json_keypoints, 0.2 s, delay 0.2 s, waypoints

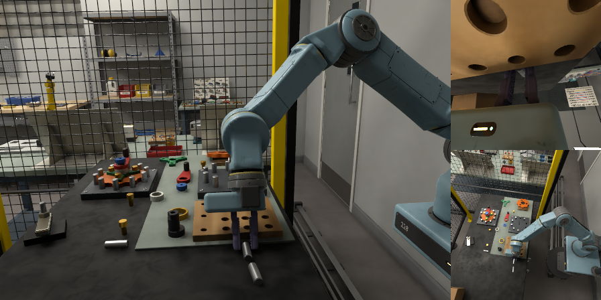R 620 191 11, 0 42 -91, -100 1 0, 18. Base. Camera 685 692 318, -5 -96 -27, -100 6 -3
{"arm": {"points": [620.1, 140.1, 119.2, 639.4, 190.9, 10.6, 601.5, 191.1, 10.6]}, "base": [0.0, 0.0, 0.000]}

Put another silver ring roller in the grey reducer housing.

{"arm": {"points": [620.9, 140.5, 118.4, 640.1, 191.1, 9.6, 602.2, 191.3, 9.6]}, "base": [0.0, -0.7, 0.000]}
